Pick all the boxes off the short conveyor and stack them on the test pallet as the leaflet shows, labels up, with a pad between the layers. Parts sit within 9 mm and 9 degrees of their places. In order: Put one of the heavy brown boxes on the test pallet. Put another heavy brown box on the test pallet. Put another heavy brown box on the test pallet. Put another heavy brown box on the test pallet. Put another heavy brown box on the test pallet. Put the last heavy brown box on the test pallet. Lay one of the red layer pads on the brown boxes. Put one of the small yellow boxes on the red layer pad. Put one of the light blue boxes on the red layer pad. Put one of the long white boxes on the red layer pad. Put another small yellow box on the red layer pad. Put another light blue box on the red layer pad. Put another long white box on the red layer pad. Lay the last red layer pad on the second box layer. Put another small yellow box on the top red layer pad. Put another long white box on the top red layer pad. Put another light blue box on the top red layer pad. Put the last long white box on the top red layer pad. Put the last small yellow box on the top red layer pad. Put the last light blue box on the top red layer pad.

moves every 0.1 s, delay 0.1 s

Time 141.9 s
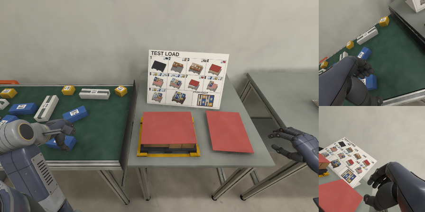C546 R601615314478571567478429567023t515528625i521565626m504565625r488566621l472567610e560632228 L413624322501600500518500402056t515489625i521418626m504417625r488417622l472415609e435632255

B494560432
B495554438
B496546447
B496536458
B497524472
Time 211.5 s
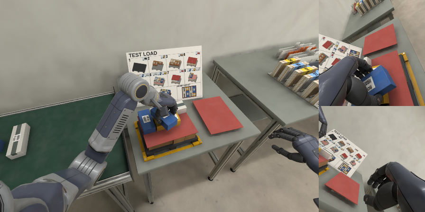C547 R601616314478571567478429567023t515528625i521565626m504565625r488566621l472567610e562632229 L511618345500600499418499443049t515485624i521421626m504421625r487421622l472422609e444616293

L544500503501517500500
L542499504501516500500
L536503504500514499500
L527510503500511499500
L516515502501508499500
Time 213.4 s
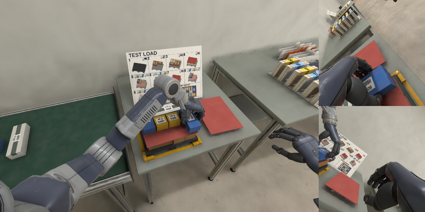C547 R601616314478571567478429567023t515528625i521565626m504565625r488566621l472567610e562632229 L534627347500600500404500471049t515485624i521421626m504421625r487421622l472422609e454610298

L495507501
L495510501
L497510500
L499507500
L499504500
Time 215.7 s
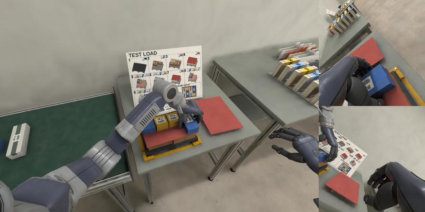C547 R601616314478571567478429567023t515528625i521565626m504565625r488566621l472567610e562632229 L533633348500600500404500471069t515495624i521412626m504411625r488412622l473410609e453612297

L499489499
L500481500t500503500e500490510
L498474500
L488470500500498500500r500499500
L477473499500495500500
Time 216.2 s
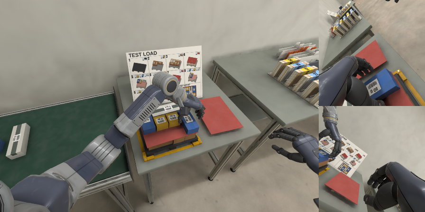C547 R601616314478571567478429567023t515528625i521565626m504565625r488566621l472567610e562632229 L531622348500600500404500470076t515499624i521408626m504408625r488408622l473406607e453608300

L463484499500492499500
L453496498500490499500
L449504499500489499500
L448506499500489499500
L448506499500489500500
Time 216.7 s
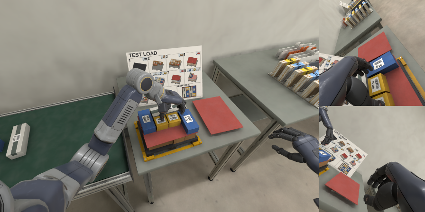C547 R601616314478571567478429567023t515528625i521565626m504565625r488566621l472567610e562632229 L510619348502600501411502455076t515499624i521408626m504407625r488407622l473406607e444614295

L448506498500489500500
L448505498500489500500
L447504500501489500500
L448504500501489500500
L449503500500489499500
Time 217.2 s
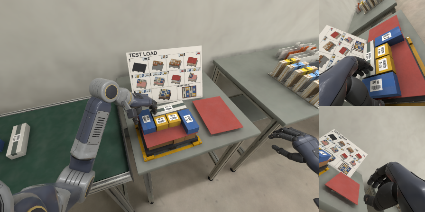C547 R601616314478571567478429567023t515528625i521565626m504565625r488566621l472567610e562632230 L479622348503600503423504436076t515499624i521408626m504407625r488407622l473406607e434623280

L449503499500489499500
L449504498500489500500
L450504498501489500500
L451504499501489500500e491503487
L449505499500489500500
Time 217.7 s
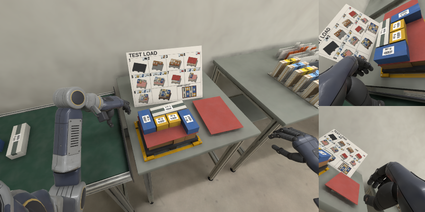C547 R601616314478571567478429567023t515528625i521565626m504565625r488566621l472567610e562632230 L454624348504600505437506423076t515499624i521408626m504407625r488407622l473406607e431626272

L447505499500489500500
L448505499501489500500
L449504498501489500500
L449504499501489500500
L448503500501489500500
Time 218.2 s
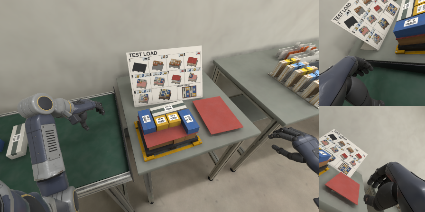C547 R601616314478571567478429567023t515528625i521565626m504565625r488566621l472567610e562632230 L423627348503600507457508410076t515499624i521408626m504407625r488407622l473406607e426626267

L448504499501489500500
L449505498501489500500
L450504498501489500500
L450503498501489500500
L449503498501489501500
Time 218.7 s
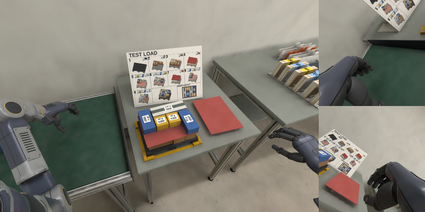C547 R601616314478571567478429567023t515528625i521565626m504565625r488566621l472567610e563632230 L395629348503600509476509403076t515499624i521408626m504407625r488407622l473406607e420624267

L449503499501489501500e484492501
L449504499502489500500
L449504498502489500500
L449504498501489501500
L449503499501488501500
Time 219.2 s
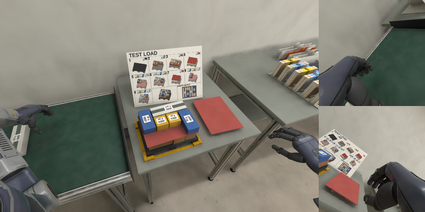C547 R601616314478571567478429567023t515528625i521565626m504565625r488566621l472567610e563632230 L367632348501599511496511401076t515499624i521408626m504407625r488407622l473406607e411619269

L450503500501488500500
L451504501501489501500
L455503500501490501500
L461503500501491501500
L469502500501493501500
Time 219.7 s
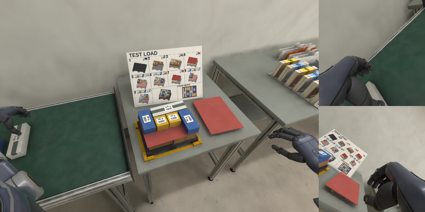C547 R601616314478571567478429567023t515528625i521565626m504565625r488566621l472567610e563632230 L343634349499599512515512402076t515499624i521408626m504407625r488407622l473406607e404612272

L476502500501495501500
L483500499501496501500
L490500499
L496499499
hold
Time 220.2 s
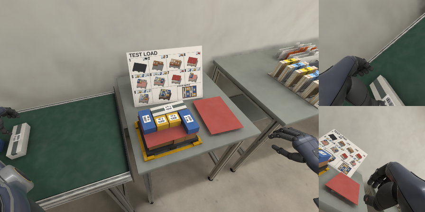C547 R601616314478571567478429567023t515528625i521565626m504565625r488566621l472567610e563632230 L333635349497599513521513403076t515499624i521408626m504407625r488407622l473406607e398606274

hold
L501499499500499500500
hold
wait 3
L502498499
hold
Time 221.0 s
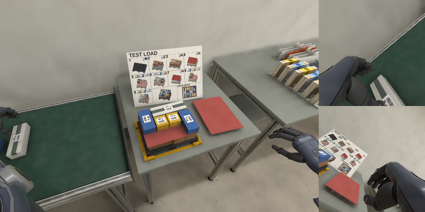C547 R601616314478571567478429567023t515528625i521565626m504565625r488566621l472567610e563632230 L333635349497599513522513403076t515499624i521408626m504407625r488407622l473406607e399606274

L502499500
hold
hold
hold
B499502500
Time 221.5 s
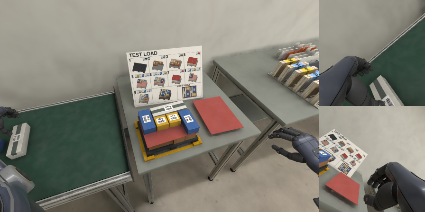C547 R601616314478571567478429567023t515528625i521565626m504565625r488566621l472567610e563632230 L333635349497599513522513403076t515499624i521408626m504407625r488407622l473406607e399606274

B496509500
B491519500
B487528500
B483537500
B479545501
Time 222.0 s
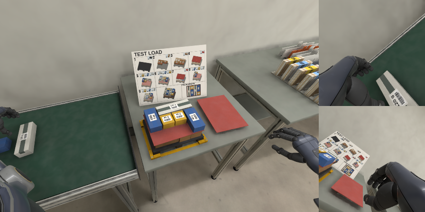C547 R601616314478571567478429567023t515528625i521565626m504565625r488566621l472567610e562632229 L333635349497599513522513403076t515499624i521408626m504407625r488407622l473406607e398606274

B476551501
B474555500
B473559500
B472561501
B472560501
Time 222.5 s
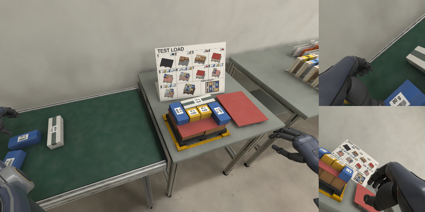C547 R601616314478571567478429567023t515528625i521565626m504565625r488566621l472567610e566632231 L333635349497599513522513403076t515499624i521408626m504407625r488407622l473406607e402606275

B472558500
B474555500
B477551500
B480544501
B483537501
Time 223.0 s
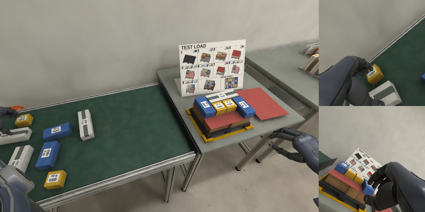C546 R602615314478571567478429567023t515528625i521565626m504565625r488566621l472567610e564632230 L334635349497599513522513403076t515499624i521408626m504407625r488407622l473406607e400606274

B487528500
B491519500
B495509500
hold
hold
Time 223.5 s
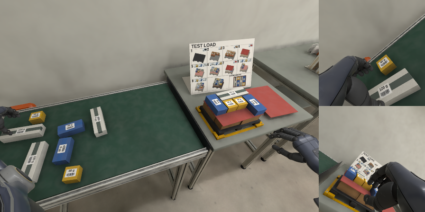C546 R602615314478571567478429567023t515528625i521565626m504565625r488566621l472567610e564632230 L334635349497599513522513403076t515499624i521408626m504407625r488407622l473406607e400606274

hold
hold
hold
hold
hold
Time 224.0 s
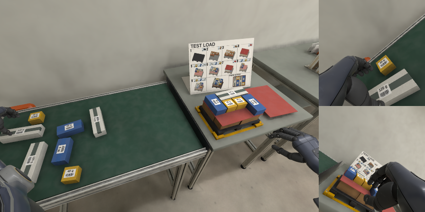C547 R601615314478571567478429567023t515528625i521565626m504565625r488566621l472567610e563632230 L333635349497599513522513403076t515499624i521408626m504407625r488407622l473406607e399606274

hold
L501502499
L501508498
L502516498
L503521498
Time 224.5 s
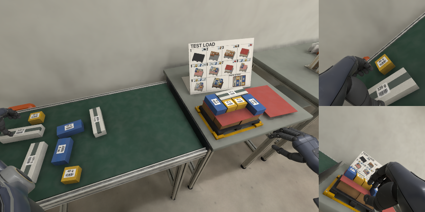C547 R601616314478571567478429567023t515528625i521565626m504565625r488566621l472567610e563632230 L333639349497599513522513403076t515499624i521408626m504407625r488407622l473406607e400607274

L502522498
L501522498
L501518498
L501514498
L501509498
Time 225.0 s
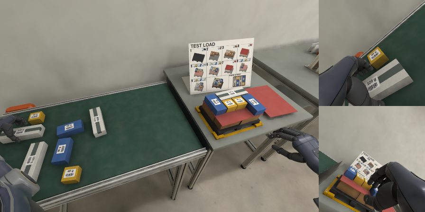C547 R601616314478571567478429567023t515528625i521565626m504565625r488566621l472567610e563632230 L334650348497599513522513403076t515499624i521408626m504407625r488407622l473406607e402609273

L501505499
L500501499501500500500
hold
hold
L501499499
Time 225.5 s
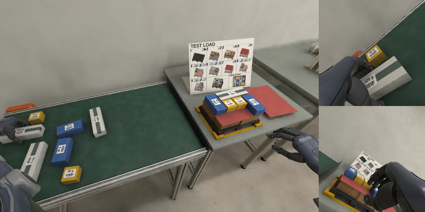C547 R601616314478571567478429567023t515528625i521565626m504565625r488566621l472567610e563632230 L334652348497599514522514404076t515499624i521408626m504407625r488407622l473406607e402610273

Lt500495500i500503500m500504500r500504500l500509502
L501499501t500487500i500511500m500512500r500512500l500510502
L500499503i500511500m500512500r500512500l500509501
L500499503t500490500i500511500m500511500r500510500l500506500
Lt500496500i499500500m500499500r500503500l500503500
Lt501490499i500502499m500499499
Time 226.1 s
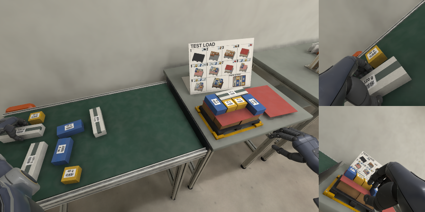C547 R601616314478571567478429567023t515528625i521565626m504565625r488566621l472567610e563632230 L334652349497599514522514403052t515488624i521420626m504420625r488420622l473418609e401609273

L500498499t501481497i500505499m500501499
Lt501480497i500508499m501504499r500503500
Lt501478496i500514499m501509499l500502500
Lr500504499l500505500
Lt500479496m500509499r500505499
Lt500480496i499512498m500507499l500501500
